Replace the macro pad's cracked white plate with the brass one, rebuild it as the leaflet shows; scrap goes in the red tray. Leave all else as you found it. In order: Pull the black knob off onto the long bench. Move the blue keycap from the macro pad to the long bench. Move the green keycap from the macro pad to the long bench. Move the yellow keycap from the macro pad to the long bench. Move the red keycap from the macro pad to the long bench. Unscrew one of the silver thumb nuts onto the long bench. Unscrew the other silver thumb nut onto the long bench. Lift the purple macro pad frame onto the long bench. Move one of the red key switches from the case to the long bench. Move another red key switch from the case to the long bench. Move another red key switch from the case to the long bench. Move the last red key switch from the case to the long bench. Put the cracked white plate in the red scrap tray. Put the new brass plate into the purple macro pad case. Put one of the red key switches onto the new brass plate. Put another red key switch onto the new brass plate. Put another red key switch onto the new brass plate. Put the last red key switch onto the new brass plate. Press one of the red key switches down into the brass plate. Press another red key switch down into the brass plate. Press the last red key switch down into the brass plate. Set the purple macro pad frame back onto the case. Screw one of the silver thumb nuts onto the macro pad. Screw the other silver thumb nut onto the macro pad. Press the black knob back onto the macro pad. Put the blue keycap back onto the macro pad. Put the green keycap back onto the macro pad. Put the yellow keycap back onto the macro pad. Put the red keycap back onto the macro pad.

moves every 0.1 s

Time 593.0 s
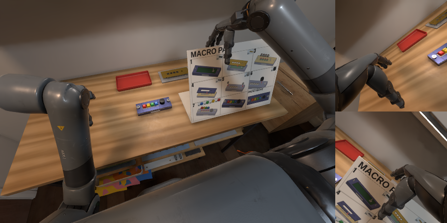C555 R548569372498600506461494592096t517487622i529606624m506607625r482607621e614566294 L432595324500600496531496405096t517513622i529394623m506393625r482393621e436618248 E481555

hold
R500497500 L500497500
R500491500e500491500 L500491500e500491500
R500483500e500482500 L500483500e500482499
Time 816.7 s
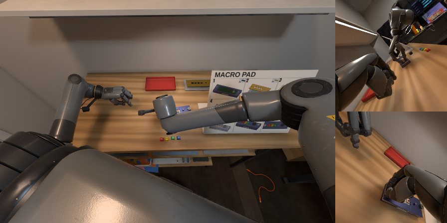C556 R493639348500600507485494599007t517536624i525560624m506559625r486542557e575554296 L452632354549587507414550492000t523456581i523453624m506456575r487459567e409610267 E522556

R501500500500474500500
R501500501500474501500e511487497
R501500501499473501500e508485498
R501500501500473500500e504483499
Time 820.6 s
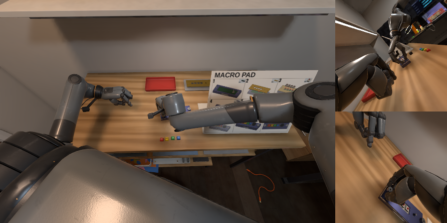C556 R493639349498600506461494592017t517530624i525563625m506563625r487540565e579555294 L452633354549587507414550492000t523456581i523453624m506456575r487459567e409610267 E522556

R499501500500529499500r500500501e482513504
R499500500500529500500e480512504
R499500501501529500500e478511504
R499501500500529499500e476513503
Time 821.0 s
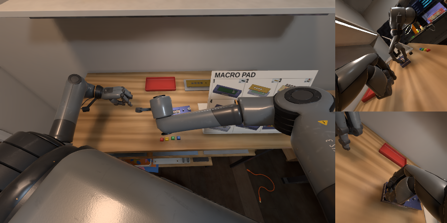C556 R494639349501600506509494599017t517530624i525563625m506563625r487540566e572560295 L452633354549587507414550492000t523456581i523453624m506456575r487459567e409610267 E522556

R499500500500530499500e474513502
R498500500500530499500e474512501
R499501500500529499500e473512500
R499500501500529499500e473512499
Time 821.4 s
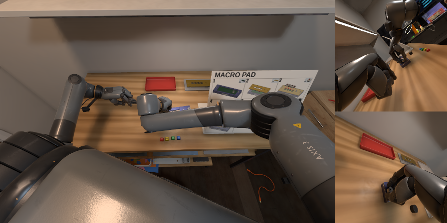C556 R494639348504600505551494586016t517530624i525563625m506563625r487540566e561566296 L452633354549587507414550492000t523456581i523453624m506456575r487459567e409610267 E522556

R499500500500528500500e473505500
R499501500500523500500e477497501
R500500501500516499500e483496501
R500499500500509499500e490499500
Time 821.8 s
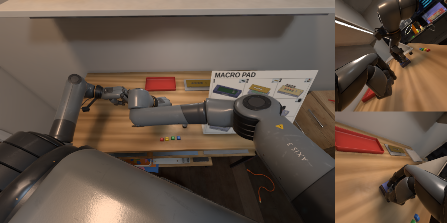C556 R494639348505600503576494565016t517530624i525563625m506563625r487540566e552567296 L452633354549587507414550492000t523456581i523453624m506456575r487459567e409610267 E522556

hold
hold
hold
Rt500503500i500498500m500497500
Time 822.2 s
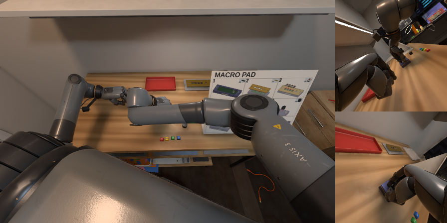C556 R494639348506600503579493561016t517530624i525563625m506563625r487540566e551566296 L452632354549587507414550492000t523456581i523453624m506456575r487459567e409610267 E522556

R499500499t500506500i500495500m500495500
Rm500495500
Rt500505500i500495500m500495500
Rt500502499i500499499m500498499
R499500499500499500500t501506498i500497499m500497498r500500499
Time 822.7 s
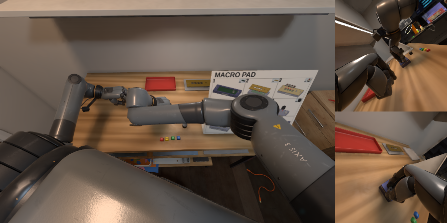C556 R494639348506600503579493561009t517534624i525560625m506559626r487540566e551566296 L452632354549587507414550492000t523456581i523453624m506456575r487459567e409610267 E522556

R499500499500494500500t501510496i500495498m500495497r500500497
R500500499500488500500
R501500499500482501500r500500497
R501500499500476501500r500500497
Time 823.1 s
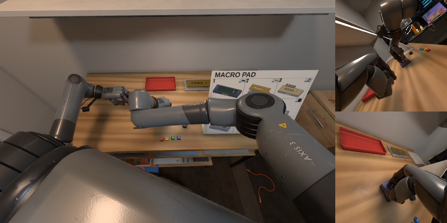C556 R494639347505600504571493571008t517536623i525560625m506560625r487540564e555565296 L452632354549587507414550492000t523456581i523453624m506456575r487459567e409610267 E522556

R501500499500474500500i500494498
R500500499500474500500r500500497e521486501
R500499499500473500500e521485501
R500499499500473500500t499508498r500501497e521487500
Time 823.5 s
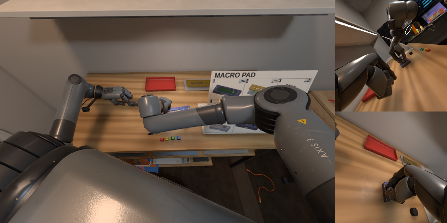C556 R494639348503600506534493594007t518536623i525560625m506559624r487540560e564560297 L452633354549587507414550492000t523456581i523453624m506456575r487459567e409610267 E522556

R501499499500473500500e522488498
R501499499499474501500e522488497
R501499499499474501500r500501498e520489497
R501499499500473500500e518490497
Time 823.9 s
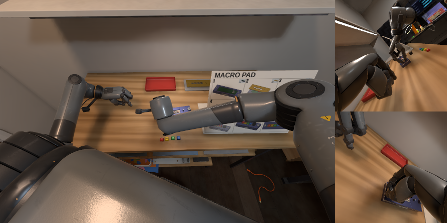C556 R493639348501600506495494600007t517536623i525560625m506559624r487541558e573555296 L452633354549587507414550492000t523456581i523453624m506456575r487459567e409610267 E522556

R501499499500473500500e517489496
R501499500500474501500e515489496
R501499500500474501500
R501499500500474500500
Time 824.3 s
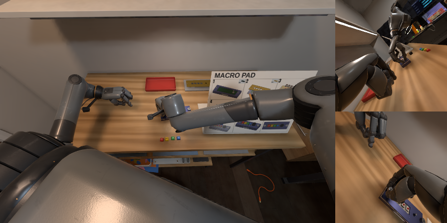C556 R493639348498600506456494590007t517536623i525559625m506559624r487542556e579551295 L452633354549587507414550492000t523456581i523453624m506456575r487459567e409610267 E522556

R501500500500473500500
R501500500500473501500
R501500500499474501500e492474503
R500500500499474500500e481468505 Le499502500
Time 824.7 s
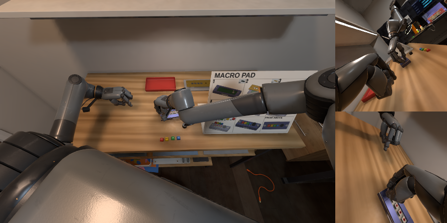C556 R492640348496600505425494566006t517536623i525559624m506559624r487542556e579544295 L452633354549587507414550492000t523456581i523453624m506456575r487459567e409610267 E522556

R500500500500473500500
R500500500500474500500
R501499501500479500500
R501498501500485500500
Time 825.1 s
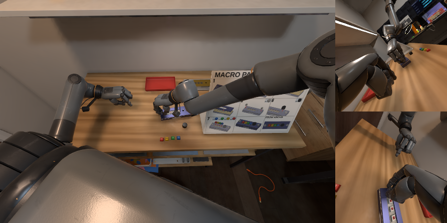C556 R492639348494600503406494534006t517536623i525559624m506558624r487542556e566529296 L452632354549587507414550492000t523456581i523453624m506456575r487459567e409610267 E522556

R501497501
R501497501499498500500
hold
hold
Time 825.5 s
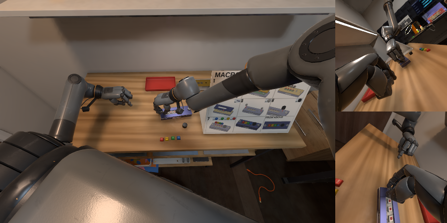C556 R492638348494600502404494527006t517536623i525559624m506559624r487542556e561527296 L452632354549587507414550492000t523456581i523453624m506456575r487459567e409610267 E522556

hold
hold
R500499499
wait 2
R500501500
R500502500t499506498i500496499m500497499r500501500
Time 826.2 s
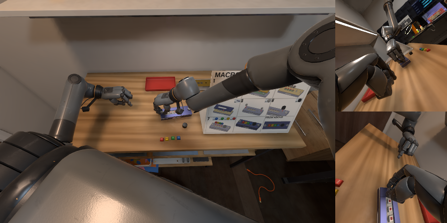C556 R492639348494600502404494528006t517536623i525559624m506559624r487542556e561527297 L452632354549587507414550492000t523456581i523453624m506456575r487459567e409610267 E522556

R500502499t500502500i500499500m500499500
Rt500499500i500501500m500501500r500499500
Rt500499500i500501500m500501500r500499500
Rt500498500i500502500m500502500
Rt500497500i500502500m500503500
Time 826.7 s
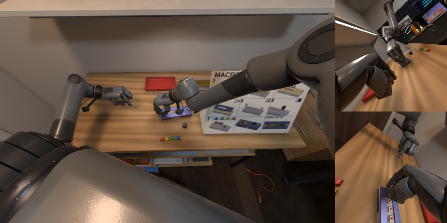C556 R492639348494600502404494528010t517534624i525561625m506560625r487542556e561528297 L452632354549587507414550492000t523456581i523453624m506456575r487459567e409610267 E522556

Ri500502500
R500500500
R500500500500501500500
R500500500501507500500
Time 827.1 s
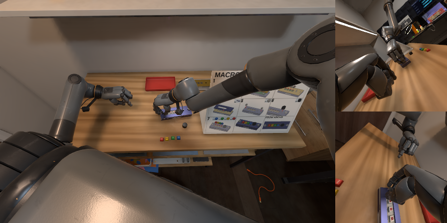C556 R492639348494600502405494529014t517532623i525563625m506563625r487542556e562528297 L452632354549587507414550492000t523456581i523453624m506456575r487459567e409610267 E522556

R500500499500514500500t500499500
R500501499500522500500
R499501499500529500500i500499500e545546494
R501500500500533500500e535547493
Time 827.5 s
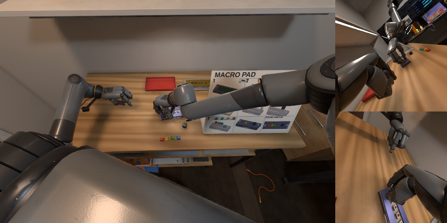C556 R492639348496600504421494561015t516532623i525562625m506563625r487542556e576539295 L452632354549587507414550492000t523456581i523453624m506456575r487459567e409610267 E522556

R500500501501533500500e519539494
R499500501501533500500e507531496
R498500500501533500500e497524499
R499500500501533500500e490519502
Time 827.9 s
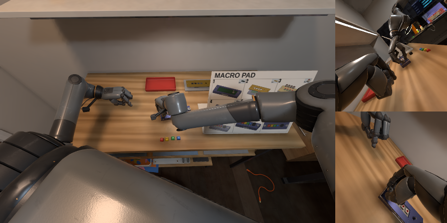C556 R493640348498600506459494591014t517532623i525562625m506563625r487542556e581553294 L452633354549587507414550492000t523456581i523453624m506456575r487459567e409610267 E522556

R499500500500533500500r500500501e484516504
R498500500500533500500r500500502e481514504
R499500500500533499500e478513504
R499500500500533499500r500500501e475514504
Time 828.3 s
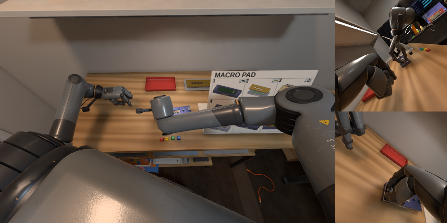C556 R494639348501600506507494600015t517532623i525562625m506563625r487542558e573559295 L452633354549587507414550492000t523456581i523453624m506456575r487459567e409610267 E522556

R499500500500532499500e474514503
R499501500500532499500e472514502
R499501501500533499500e471514500
R499500500500533500500e470514499
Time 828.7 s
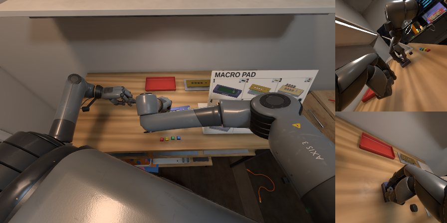C556 R494639348504600504553494585014t517532623i525562625m506563625r487542558e562565296 L452632354549587507414550492000t523456581i523453624m506456575r487459567e409610267 E522556

R499500500500531499500i500501500e471506500
R499500500500525499500e474498501
R500500500500518499500e481498500
R500500500500510500500e490499499
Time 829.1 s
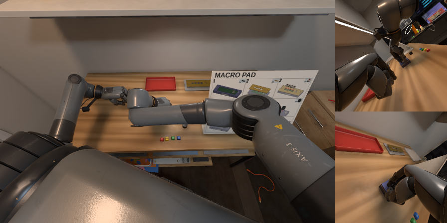C556 R494639347506600503577494564015t517532623i525563625m506563625r487542558e552567296 L452633354549587507414550492000t523456581i523453624m506456575r487459567e409610267 E522556

Rr500499502
hold
hold
Rt500502500i500497500m500497500r500499507
Rt500504500i500495500m500495500
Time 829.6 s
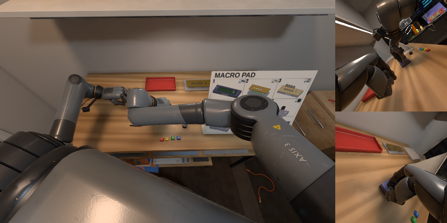C556 R494639347505600503579494562014t517532623i525563625m506562625r487540561e551567296 L452633354549587507414550492000t523456581i523453624m506456575r487459567e409610267 E522556

Rt500504500i499495500m500495500
R500500500t500504500i500499500m500497500
R499500500500500500500t500501500i500498499m500499499
Rt500503499i500496499m500498499
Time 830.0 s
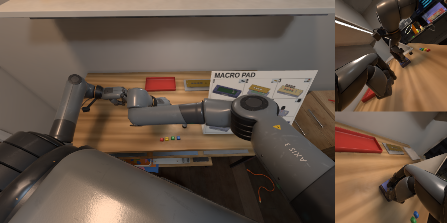C556 R494639347505600503579494562009t517535624i525561625m506559625r487540566e551567296 L452633354549587507414550492000t523456581i523453624m506456575r487459567e409610267 E522556

Rt501507498i499493498m500495498r500500498
Rt501506498i500494498m500495498r500500497
Rt501506498
Rt501507497r500500497
Rt501508497i500494498r500500497
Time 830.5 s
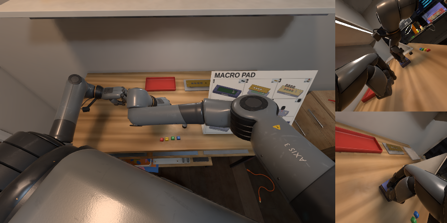C556 R494639347505600503579494562007t517536623i525559625m506558625r487540563e551567296 L452633354549587507414550492000t523456581i523453624m506456575r487459567e409610267 E522556

Rt501509497m500495498
R500499499500499500500r500500497
R500499499500495500500t501508498
R500500499500489500500r500501497
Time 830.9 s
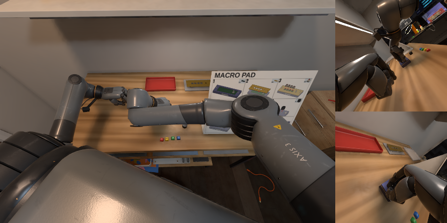C556 R494639347505600503578494563007t517536623i525560625m506558624r487540560e552567296 L452633354549587507414550492000t523456581i523453624m506456575r487459567e409610267 E522556

R500499499500481500500
R500499499500476500500
R500500499500474500500r500501499
R501499499500473500500e523486502
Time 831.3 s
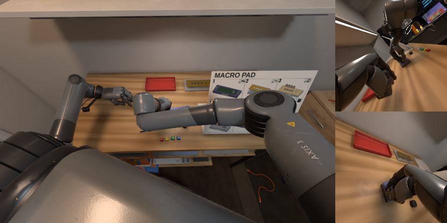C556 R494639347505600505552494585006t517536623i525559625m506558624r487541558e559564296 L452633354549587507414550492000t523456581i523453624m506456575r487459567e409610267 E522556

R501499499500473501500e523485501
R501499499500473501500r500501499e522487500
R501499500500473500500e521488498
R500500500500474500500e519489498
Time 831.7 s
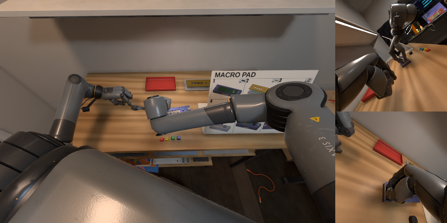C556 R493639348502600506514494599006t517536623i525559625m506558624r486542557e569558296 L452633354549587507414550492000t523456581i523453624m506456575r487459567e409610267 E522556

R501500500500474501500e519489497
R501499499500474501500
R501500500500473500500
R501499500500473500500
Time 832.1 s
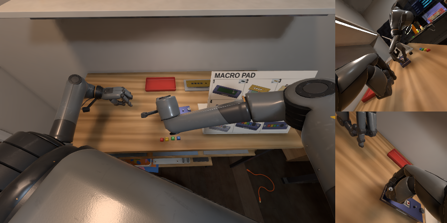C556 R493640348500600507475494597006t517535623i525559624m506558624r486542557e576554295 L452633354549587507414550492000t523456581i523453624m506456575r487459567e409610267 E522556

R501499500499474500500
R501500500499474501500e508484498
R501499500500473501500 Le500502500
R501499500500473500500
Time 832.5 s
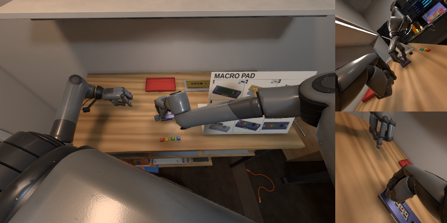C556 R493640348497600505439494579006t517535623i525559624m506557624r486542557e580548294 L452633354549587507414550492000t523456581i523453624m506456575r487459567e409610267 E522556

R501499500500474500500
R501499500500474500500
R501500500499473500500
R501499500499474500500
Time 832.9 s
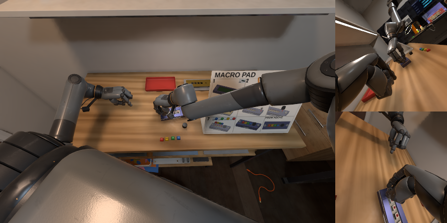C556 R492639348495600504416494553006t517536623i525559625m506558624r486542557e573536296 L452633354549587507414550492000t523456581i523453624m506456575r487459567e409610267 E522556

R501498501500479500500
R501498501500485500500
R501497501t500509497m500497499
R501497500500498500500
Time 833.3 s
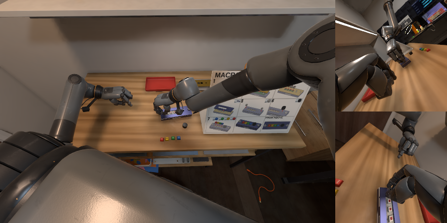C556 R492638348494600502404494528006t517536623i525559625m506557624r486542557e561527296 L452633354549587507414550492000t523456581i523453624m506456575r487459567e410610267 E522556

hold
hold
hold
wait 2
R500501500
